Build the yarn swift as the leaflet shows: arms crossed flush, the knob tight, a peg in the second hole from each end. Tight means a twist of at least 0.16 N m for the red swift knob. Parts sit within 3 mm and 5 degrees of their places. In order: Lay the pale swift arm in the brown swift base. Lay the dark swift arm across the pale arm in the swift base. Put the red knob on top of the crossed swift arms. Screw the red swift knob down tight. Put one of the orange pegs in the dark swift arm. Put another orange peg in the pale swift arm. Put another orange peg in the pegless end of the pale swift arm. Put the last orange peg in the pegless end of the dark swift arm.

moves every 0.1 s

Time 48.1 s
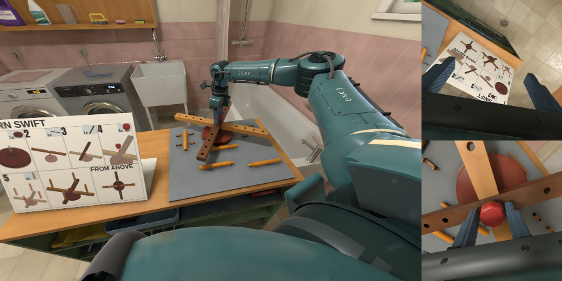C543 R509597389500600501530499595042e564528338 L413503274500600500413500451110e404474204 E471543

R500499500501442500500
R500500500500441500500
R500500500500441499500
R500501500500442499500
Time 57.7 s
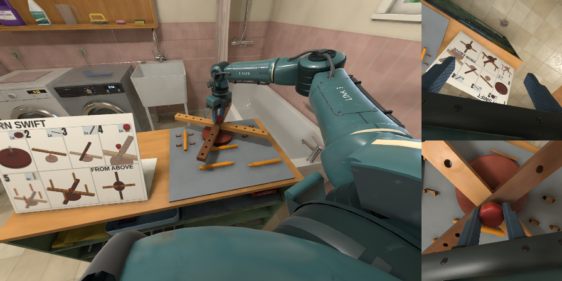C543 R509597389499600502574499568034e564527338 L413503274500600500413500451110e404474204 E471543

R500500499498559502500
R500500499498559502500
R500500499498558502500e499495499
R499500499499559502500
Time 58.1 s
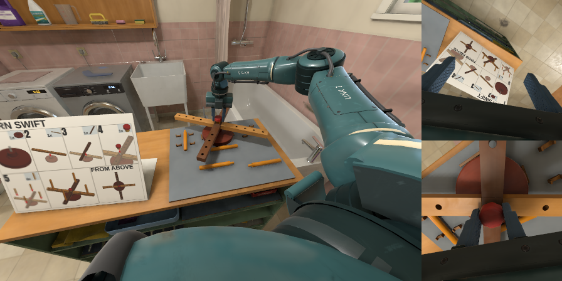C543 R509597389500600501600500491034e563526338 L413503274500600500413500451110e404474204 E471543

R499500499499559502500
R499500499499559502500
R500500499500559502500
R500500499500559501500
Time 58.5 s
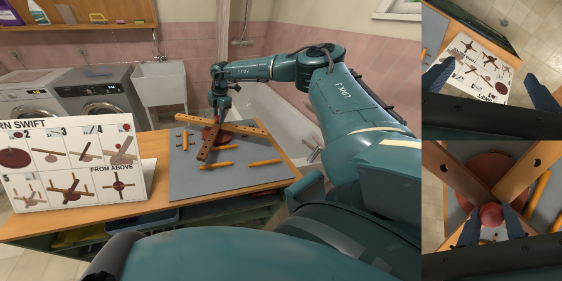C543 R509597389499600500559500420034e562525337 L413503274500600500413500451110e404474204 E471543

R500500499500558501500e499493499
R499500499500556501500
R499500499500551501500
R499500499499544500500
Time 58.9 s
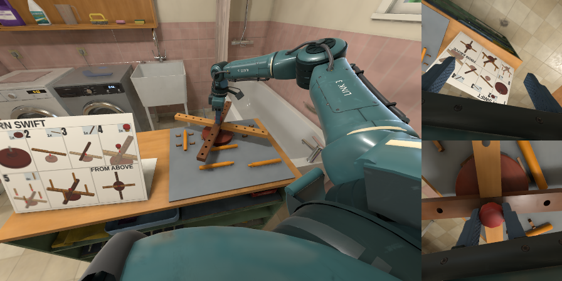C543 R510597389499600501474500403034e561522337 L413503274500600500413500451110e404474204 E471543

R499500499499538500500e494490498
R500500499500523500500
R500500499500509501500
hold
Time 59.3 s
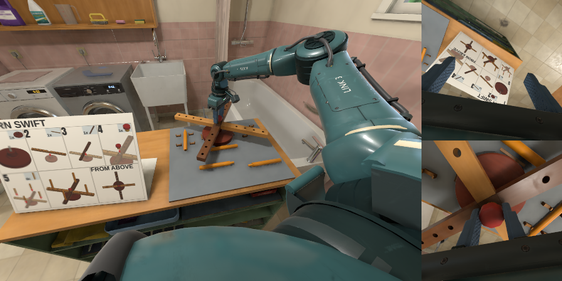C543 R510597389499600501442500419034e560520337 L413503274500600500413500451110e405474204 E471543

hold
R499500499499477499514
R499500499500453499508
R500500500500442500500
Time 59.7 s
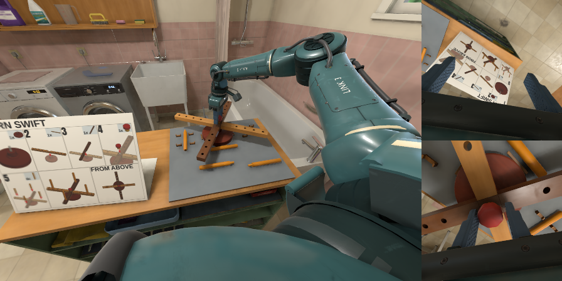C543 R509597389499600501469500405042e560521337 L413503274500600500413500451110e405474204 E471543

R501500501500441500500
R501500501501442499500
R500500500501442499500
R500500500501442499500
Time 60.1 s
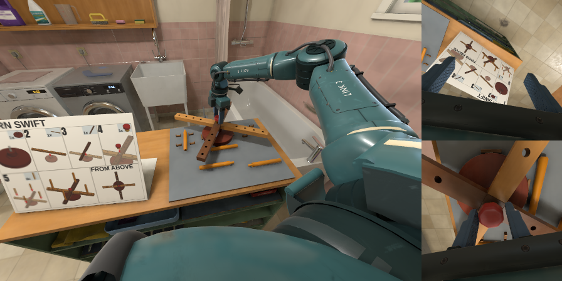C543 R509597389500600501550501413042e562523337 L413503274500600500413500451110e405474204 E471543

R500500500501442500500
R500500500500442500500
R500500500500443499500
R500500500501442499500
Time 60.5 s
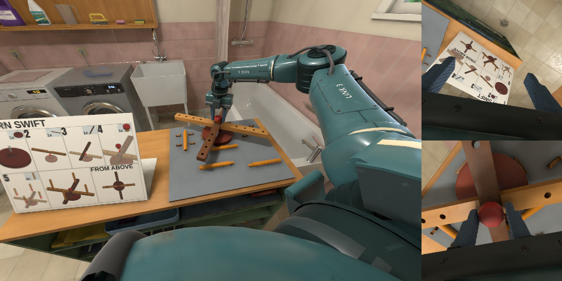C543 R509597389500600501597501478042e563526338 L413503274500600500413500451110e404474204 E471543

R500500500501441499500
R500500500501442500500e502501500
R500500501501442500500
R500500501501442499500
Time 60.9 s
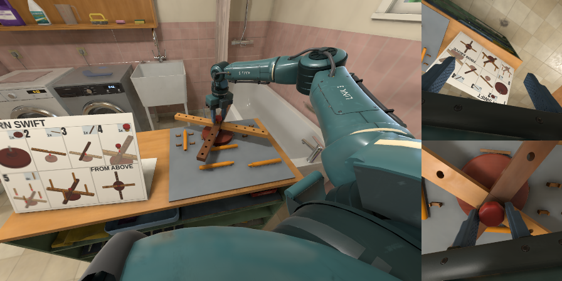C543 R509597389499600502582500557042e564527338 L413503274500600500413500451110e405474204 E471543

R500500500500442499500
R500500500500442499500
R500500500501446499500
R500500500501465500500
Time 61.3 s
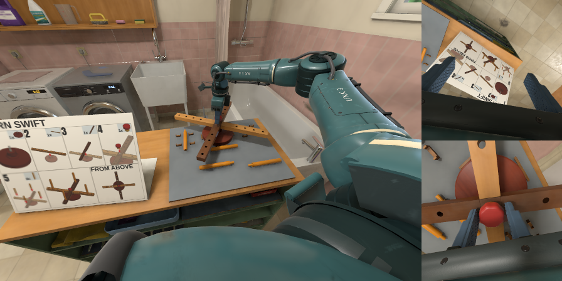C543 R509597389499600502514498599042e564529338 L413503274500600500413500451110e405474204 E471543

hold
hold
hold
R500500500500500500484
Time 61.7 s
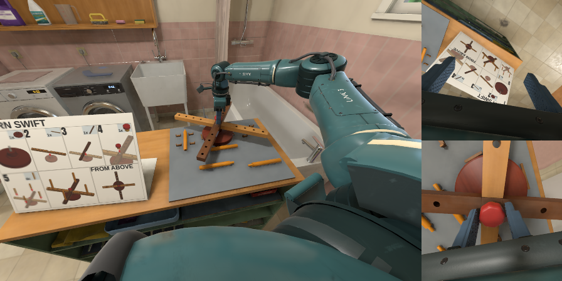C543 R509597389499600502503498600042e565529338 L413503274500600500413500451110e405474204 E471543

hold
hold
hold
R500500499499512500500
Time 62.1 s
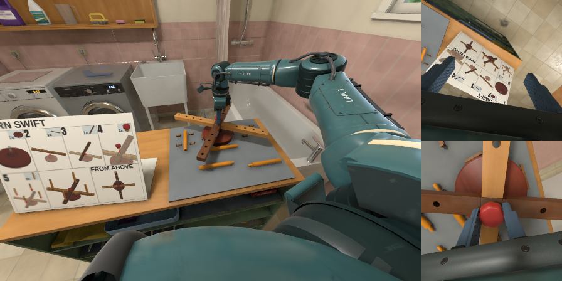C543 R509597389499600502502498600034e565529338 L413503274500600500413500451110e405474204 E471543

R500500499499534500500e497494500
R500500499499550501500
R500501499498556502500
R500501499498557502500
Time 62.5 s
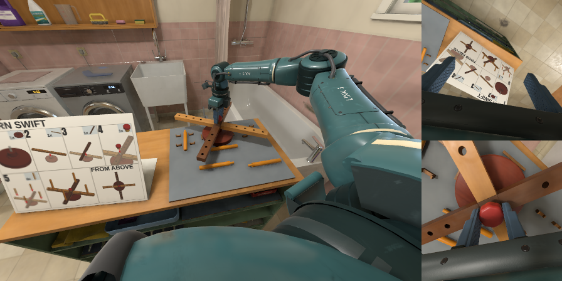C543 R509597389499600503559498581034e564528338 L413503274500600500413500451110e405474204 E471543

R500501499498557502500
R499501499498558503500
R499501499498557503500e499495499
R499501499498557503500
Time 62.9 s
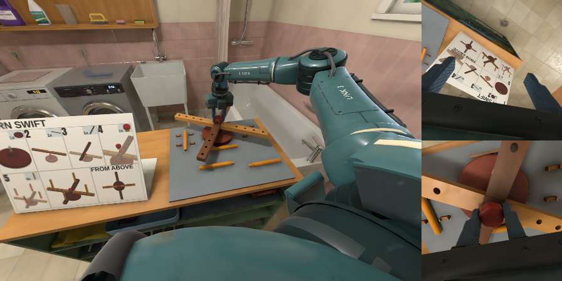C543 R509597389500600503599500512034e563526337 L413503274500600500413500451110e404474204 E471543

R499500499498557503500
R499500500499556504500
R499500500500556503500
R499500500500557503500
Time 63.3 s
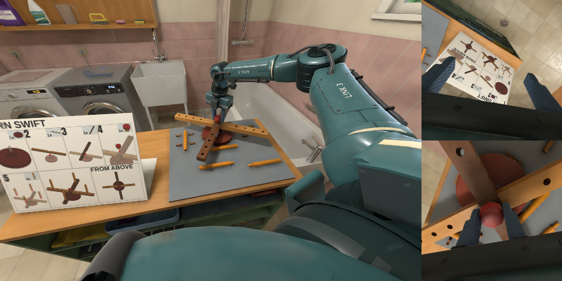C543 R509597389499600501584501445034e562525337 L413503274500600500413500451110e405474204 E471543

R500500500500558503500
R500500500500552503500e501494499
R500500500501543502500
R500500500501530501500
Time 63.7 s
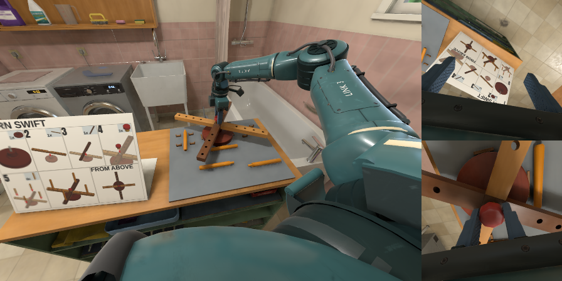C543 R510597389498600502516502401034e562523337 L413503274500600500413500451110e405474204 E471543

R500500500501515500500
hold
hold
R500500500500501500515
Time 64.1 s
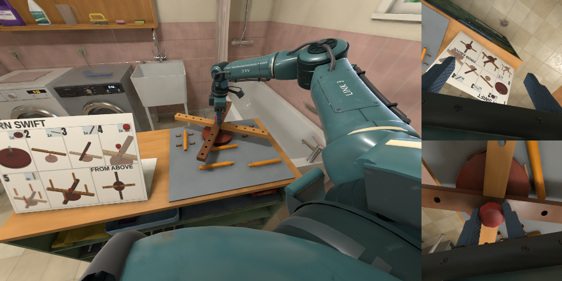C543 R509597389498600502503502400034e562523337 L413503274500600500413500451110e404474204 E471543

R500500500501501500514
hold
hold
R500497500500500500500
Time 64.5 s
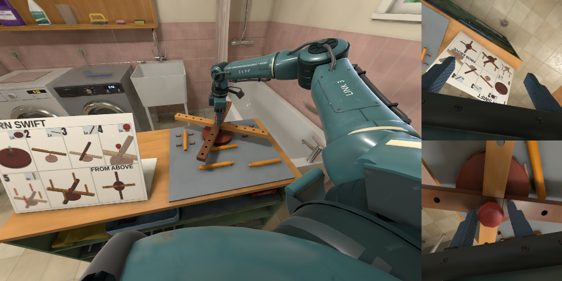C543 R509597389498600503502503400048e562523337 L413503274500600500413500451110e404474204 E471543

R501484499
R504471496499499502500
R515471484499498507500
R527482470497496511500
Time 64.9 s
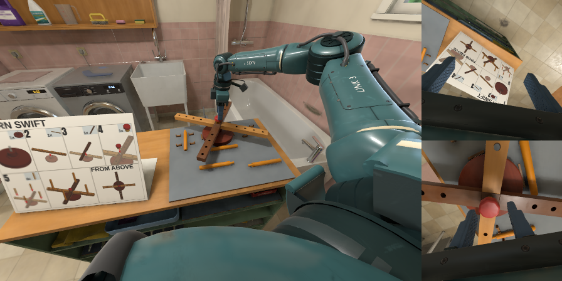C543 R512588387494600502504502400048e569519335 L413503274500600500413500451110e405474204 E471543

R536492461497496513500
R538499457497496513500
R538502457498496511500
R538504457498496510500
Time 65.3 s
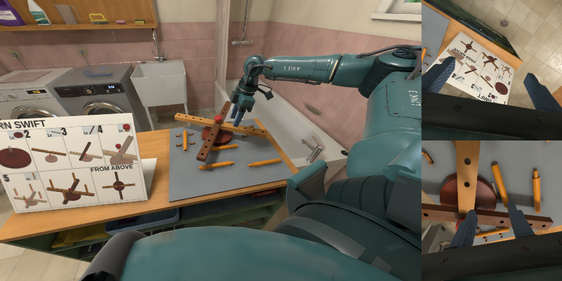C543 R527587370477597498509500400048e596525322 L413503274500600500413500451110e404474204 E471543

R539506457498496510500
R539509458497496511500
R539514458497496511500
R536519460498496511500
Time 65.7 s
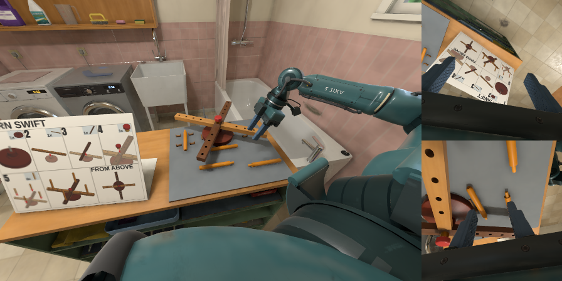C543 R543590353462592494514499401048e615540301 L413503274500600500413500451110e404474204 E471543

R530531466498497510500
R522539476499497509500e512522462
R513542486499498506500e506512478
R505536494499499503500e502498495
